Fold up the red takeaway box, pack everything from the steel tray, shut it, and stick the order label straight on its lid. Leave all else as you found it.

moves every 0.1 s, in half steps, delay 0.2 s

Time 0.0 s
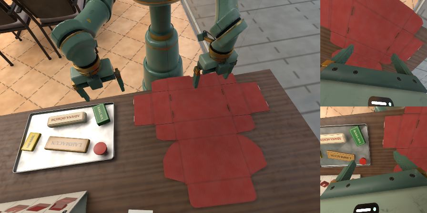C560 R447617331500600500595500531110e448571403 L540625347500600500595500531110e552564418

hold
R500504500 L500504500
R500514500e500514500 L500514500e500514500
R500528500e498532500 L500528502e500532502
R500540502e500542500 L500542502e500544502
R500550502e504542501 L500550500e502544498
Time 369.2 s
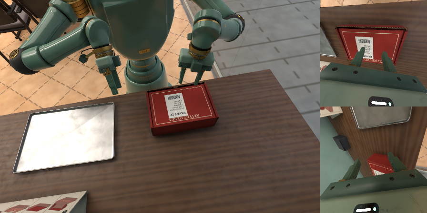C560 R452630343521578441489562578080e372606361 L522630351484597484598515489049e569612407

L556486516492526497506
L556486516493526495500e534492531
L556486514493526495506e537486534
L557488512491526495500
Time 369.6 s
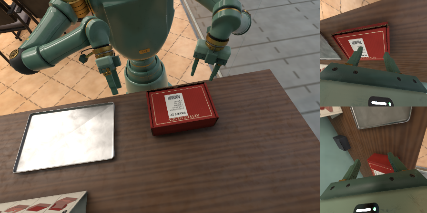C560 R452630343521578441489562578080e372606361 L536626354481596481594512468061e579611416

L559488513491526495506
L561490513491526495500
L563492513493526495505e525496536
L557492512492524497500
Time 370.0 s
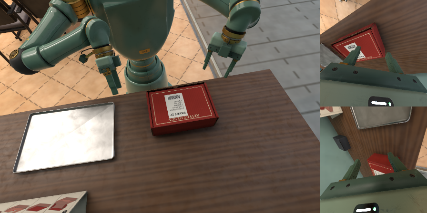C560 R452630343521578441489562578080e372606361 L549623357481596478586505449073e585611423

L549492511492520497500
L537498510494514497500
L525498506496510497500
L514498504
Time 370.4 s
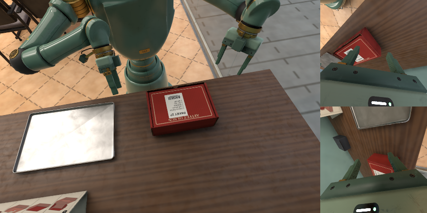C560 R452630343521578441489562578080e372606361 L559622360480595476577501436078e589611429

L504498503500502498505
hold
L498500500500500500497
hold
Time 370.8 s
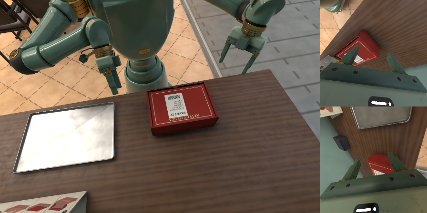C560 R452630343521578441489562578080e372605361 L561622360480595476575499434083e589611430

hold
hold
hold
hold
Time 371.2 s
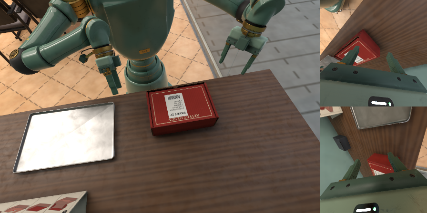C560 R452630343521578441489562578080e372605361 L561622360480595476575499434080e589611430

hold
hold
hold
hold
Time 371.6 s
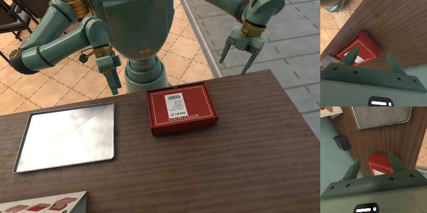C560 R452630343521578441489562578080e372605361 L561622360480595476575499434080e589611430

hold
hold
hold
hold
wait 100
done
